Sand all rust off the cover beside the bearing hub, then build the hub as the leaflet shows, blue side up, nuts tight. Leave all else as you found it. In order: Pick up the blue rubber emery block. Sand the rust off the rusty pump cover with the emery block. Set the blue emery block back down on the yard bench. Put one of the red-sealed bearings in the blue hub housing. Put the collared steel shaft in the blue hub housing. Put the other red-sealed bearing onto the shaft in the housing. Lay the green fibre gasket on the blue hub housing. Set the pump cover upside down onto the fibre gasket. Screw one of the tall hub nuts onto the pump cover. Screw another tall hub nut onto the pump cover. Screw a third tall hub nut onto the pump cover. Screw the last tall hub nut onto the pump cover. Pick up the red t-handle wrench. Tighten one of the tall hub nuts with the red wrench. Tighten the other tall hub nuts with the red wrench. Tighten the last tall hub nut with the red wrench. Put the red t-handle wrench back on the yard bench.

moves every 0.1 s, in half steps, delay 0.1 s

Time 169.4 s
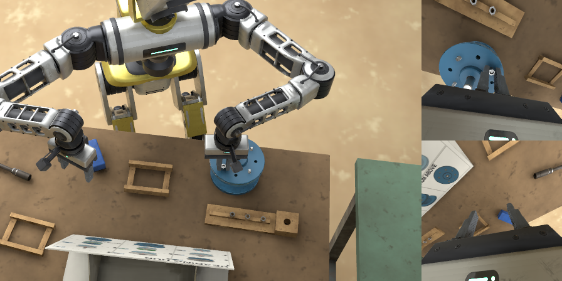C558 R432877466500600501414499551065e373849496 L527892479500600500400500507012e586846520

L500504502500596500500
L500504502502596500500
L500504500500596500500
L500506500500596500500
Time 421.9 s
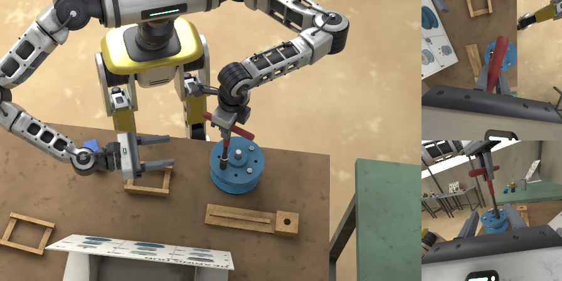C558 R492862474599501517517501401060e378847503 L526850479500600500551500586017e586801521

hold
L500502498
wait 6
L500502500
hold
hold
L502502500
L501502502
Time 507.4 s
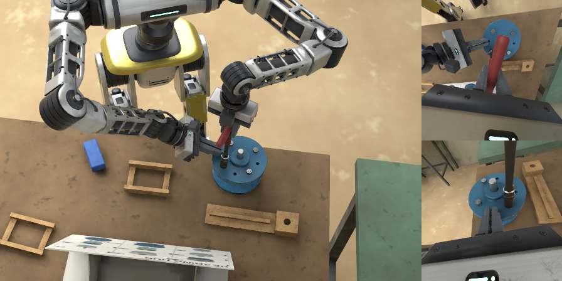C558 R525892492582556497496500400003e431813471 L527852482499600499589501455017e587815521

L502504500500506498500
hold
hold
L502504500500504498500
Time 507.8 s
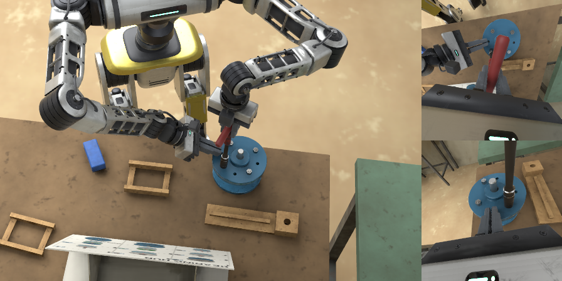C558 R525892492582556497496500400003e431813471 L527852482499600499588501453017e587815521

L502504500500508498500
L502504500500512498500
L502504499500512498500
L504504499500510498500
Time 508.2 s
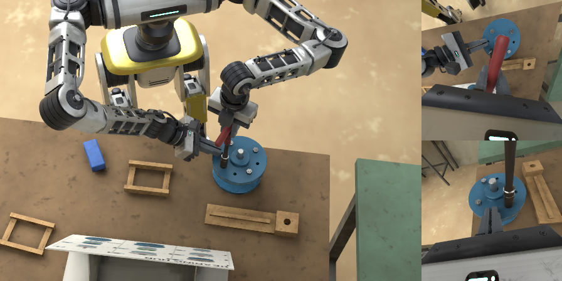C558 R525892492582556497496500400003e431813471 L527852482499600499587500450017e587815521

L504504499500508498500
hold
L502504500
hold
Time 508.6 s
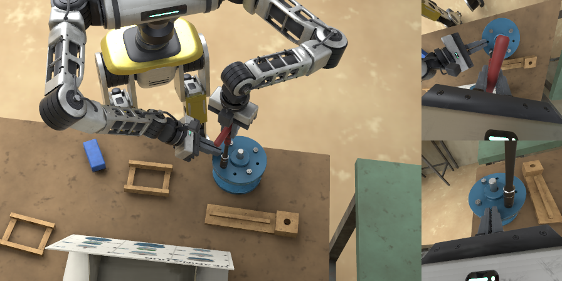C558 R525892492582556497496500400003e431813471 L527852482498600499585501447017e587815521

L504504499500504498500
L504504499500508498500
L504504499500510498500
L504504499500512498500
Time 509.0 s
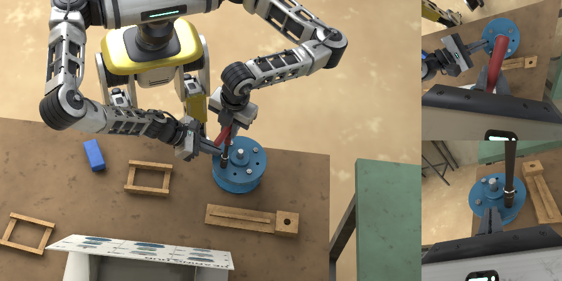C558 R525892492582556497496500400003e431813471 L528852482498600499584501445017e587815521

L504502499500512498500
hold
hold
hold
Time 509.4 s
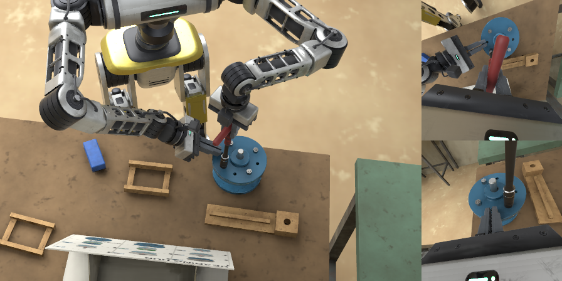C558 R525892492582556497496500400003e431813471 L528852482498600499581501441017e587815521

L504504499500506498500
L504504499500510498500
L504504499500512498500
L504504499500512498500
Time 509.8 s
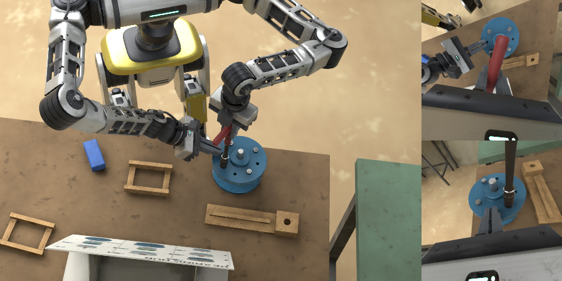C558 R525892492582557497496500400003e431813471 L528852482498600499579501439017e587815521

L504504499500510498500
hold
hold
hold
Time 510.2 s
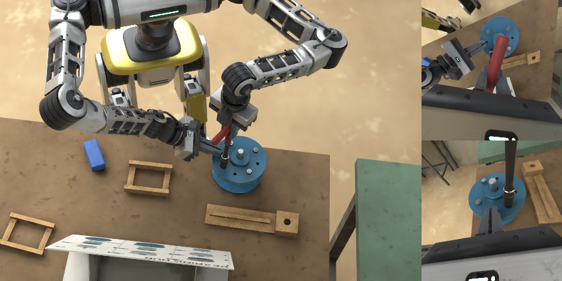C558 R525892492582556497496500400003e431813471 L528852482498600499577501436017e587815521

L504504499500508498500
L504504501499510498500
L502504500499512496500
L502504499501514496500
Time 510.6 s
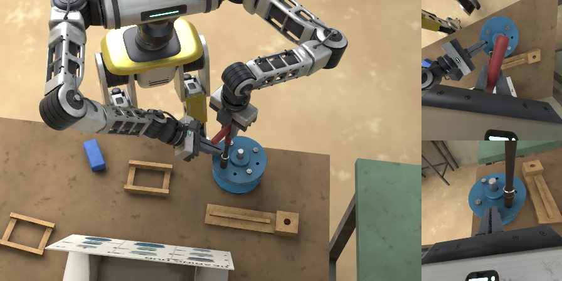C558 R525892492582557497496500400003e431813471 L528852482498600499575501433017e587815521

L504504499500510498500
hold
hold
hold
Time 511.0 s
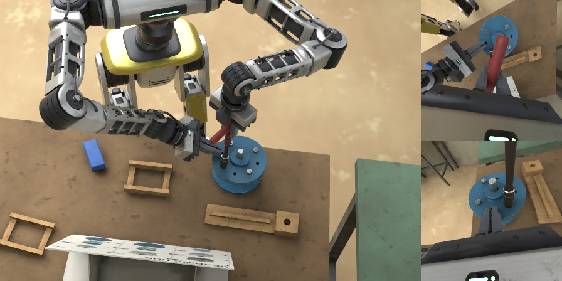C558 R525892492582556497496500400003e431813471 L528852482498600499572501430017e587815521

L502498499500500500500
L502498499500502498500e500488498
L504496499
L504492499e498478500
L504488499
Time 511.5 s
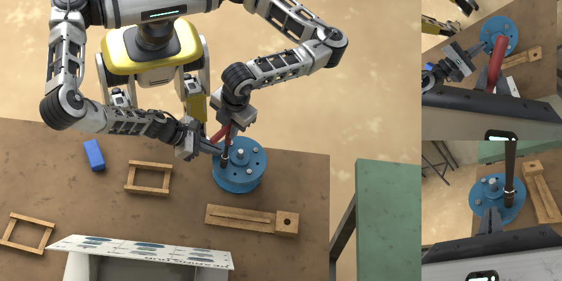C558 R525892492582557497496500400003e431813471 L528852482498600499571501430017e587814521

L502482499
L502478499
L502474499499502498500
L502468499
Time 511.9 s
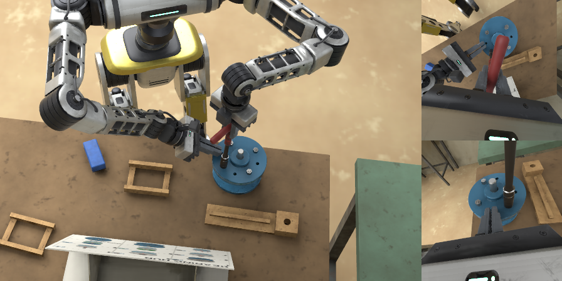C558 R525892491582557497496500400003e431813471 L528852482498600500571501430017e587813521

R500500500500500500500 L500498500500500500500
L500498498498500500500
hold
R500502500 L500498498498502500500
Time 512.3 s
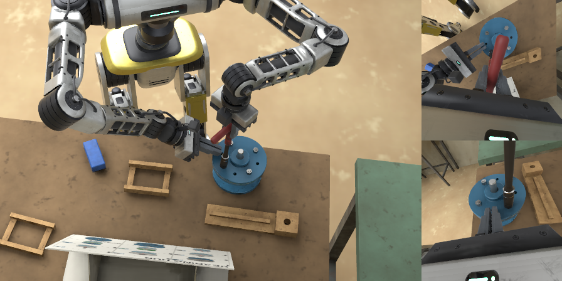C558 R525892492583556497496500400003e430813471 L528852482499600501572502430017e587813521

hold
hold
L500498500496502499500
L500498498496500499500
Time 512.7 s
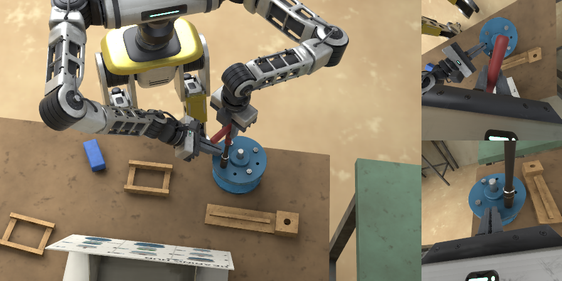C558 R525892492582556497496500400003e431813471 L528852482499600501571502430017e587813521

L500496498496498499500
L500494500496496499500
L500492500496496499500
hold
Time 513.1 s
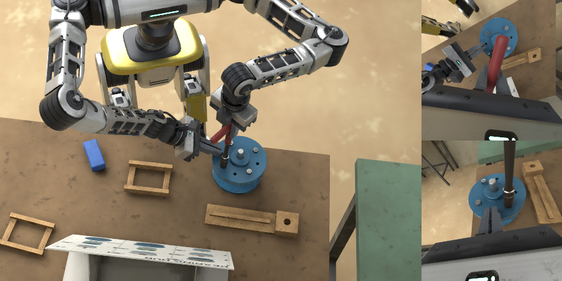C558 R525892492582557497496500400003e431813471 L528852482499600500573501431017e587813521

hold
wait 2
L500496498
L500492498
L500490498
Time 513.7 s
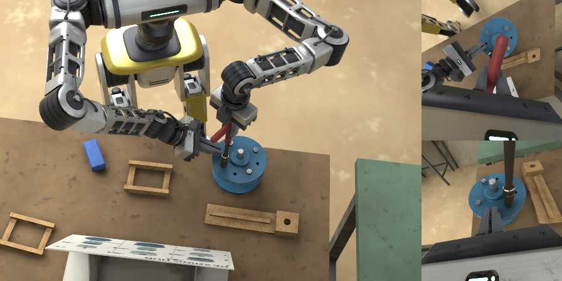C558 R525892492582557497496500400003e431813471 L528851482499600500573501432017e587812521

L500490498
L500490498
L499490498
L498492501
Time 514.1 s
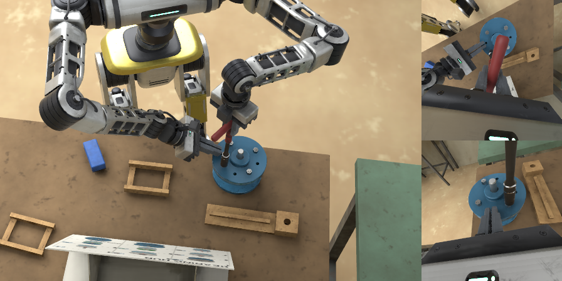C558 R525892492582557497496500400003e431813471 L528849482499600499573500432017e587811521

L500490502
L500490500
L500490500
L500492502
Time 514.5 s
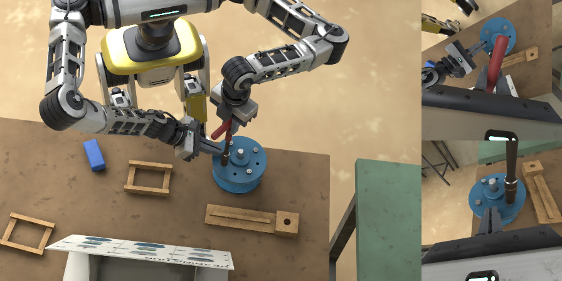C558 R525892492582557497496500400003e431813471 L528847482499600499573500432017e587810520

L500492502
hold
hold
L500498500
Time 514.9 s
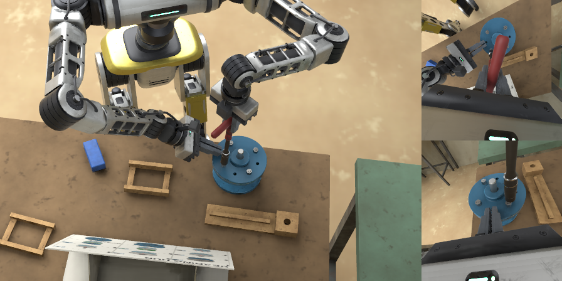C558 R525892492582557497496500400003e431813471 L528846482499600499573500432017e587810520

hold
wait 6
L500498500500486500500e501486502
L497500503499470498500e501472504
L498500501499448498500
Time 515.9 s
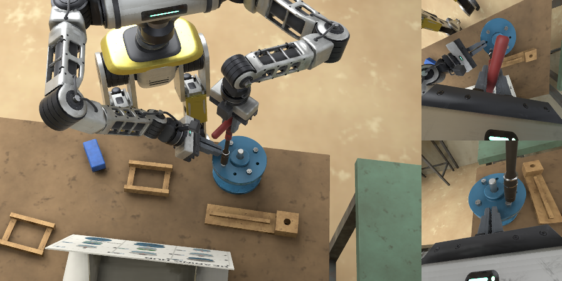C558 R525892492582557497496500400003e431813471 L528846482500600499580499440017e587807521

L500502502500430500500
L500502500500414502500e505492505
L500504502500402502500
L499502504498398501500
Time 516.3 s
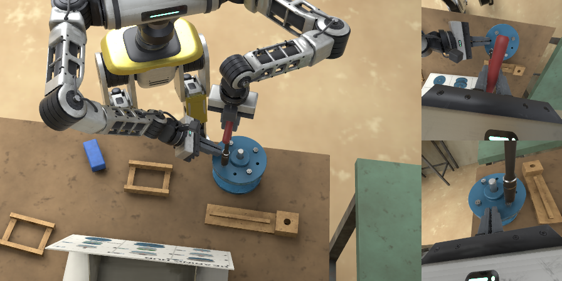C558 R525892491582557497496500400003e431813471 L527847482500600498599500487017e587806521

L500502502500398502500
L500502502500398502500e501490502
L500502502500398502500
L501502502500406502500
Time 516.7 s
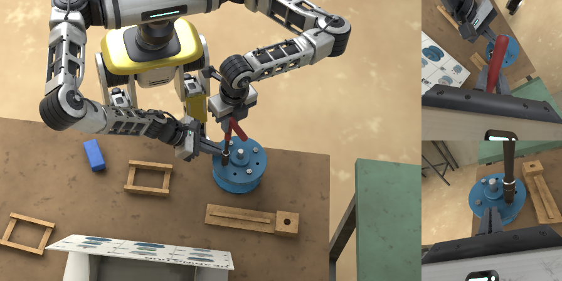C558 R525892492582556497496500400003e431813471 L527848482500600498575501566017e587804522

L501502502500416502500
L498502500500430500500e501492502
L496500499500446500500
L498498501500462500500
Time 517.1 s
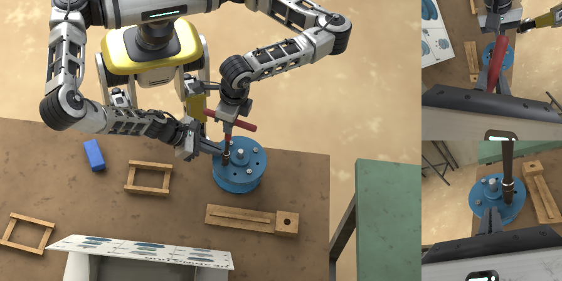C558 R525892492582557497496500400003e431813471 L527849482501600498536502593017e588804522

L500498502500476500500
hold
hold
L500500500500500500500
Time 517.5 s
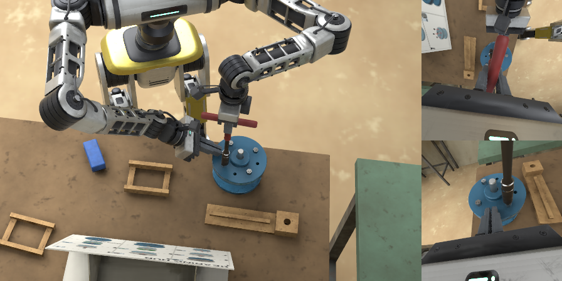C558 R525892492582557497496500400003e431813471 L527849482501600498522502598017e587803522

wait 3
R500502500 L498498500
hold
R500502500 L502500499501498502500
R500504500 L503500497
R500506500 L500500498
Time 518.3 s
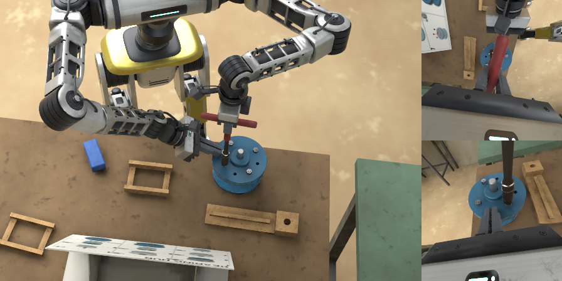C558 R525892492583556497496500400003e431813471 L527849482500600499521501598017e588803522

L496500499
R498508500 L499500496502500500500
R498510500 L499500496
hold
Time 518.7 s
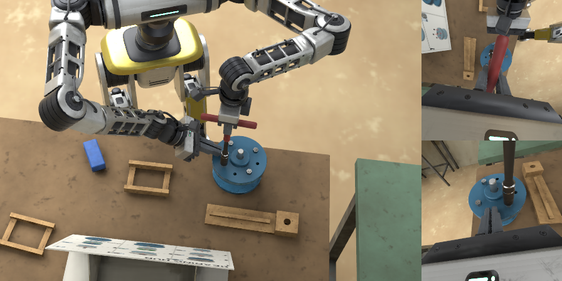C558 R525892492583556497496500400003e430814471 L527849482500600499521501598017e587804522

R498512500
hold
hold
hold
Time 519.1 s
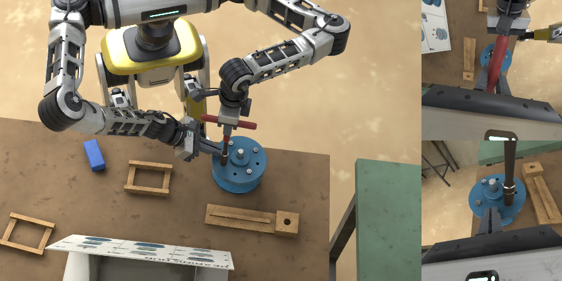C558 R525892492583555497496499400003e430814471 L527849482500600500521501598017e587804522

L502498499
hold
L502500499
hold
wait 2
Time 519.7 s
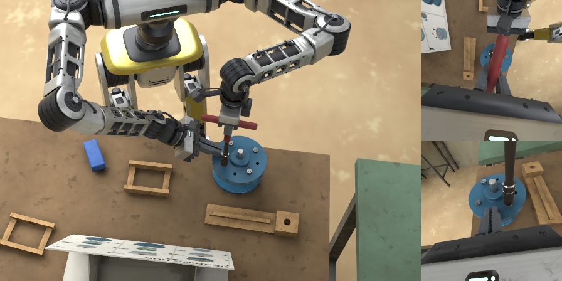C558 R525892492583555497496499400003e430815471 L527849482500600499521501598017e587804522

L500500500
L500502500
L500506500500496500500
L500506498500494500500
L500506498500492500500
L500506498500490500500
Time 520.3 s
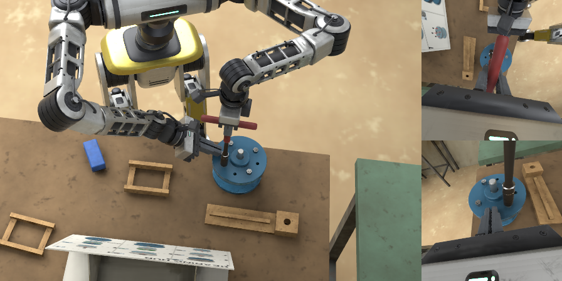C558 R525892492583555497496499400003e430815471 L527850482500600499519501598017e587804522

hold
L500506498500502500500
L500506498500508500500
L500506500500510500500
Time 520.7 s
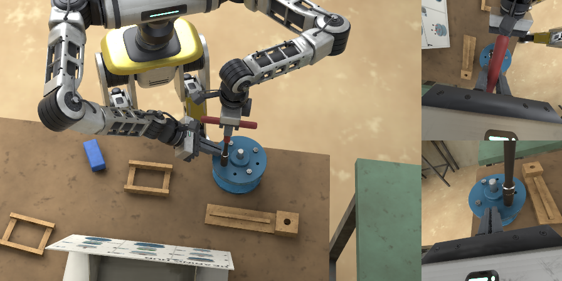C558 R525892492583555496496499400003e430815471 L527850482500600500516501599017e587804522

L500504500500510500500
L502504500500510500500
L502506500500510500500
L502506500500510500500
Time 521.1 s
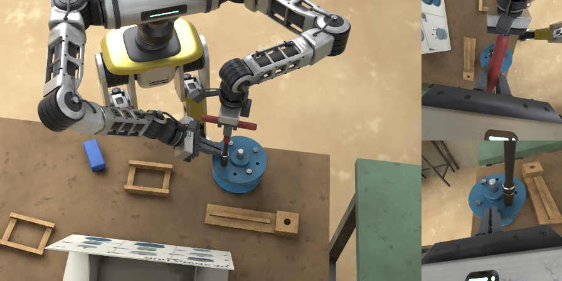C558 R525892492583555497496499400003e430815471 L527850482500600499523501597017e587804522

hold
L502506499502498500500
L499506498502492499500
L498506500500490498500
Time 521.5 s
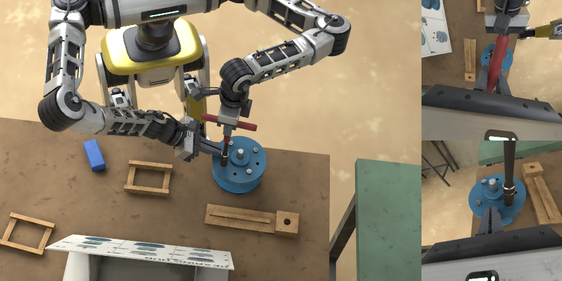C558 R525892492583555497496499400003e430815471 L527850482499600499525501597017e587805522

L502506500500494500500
hold
hold
hold
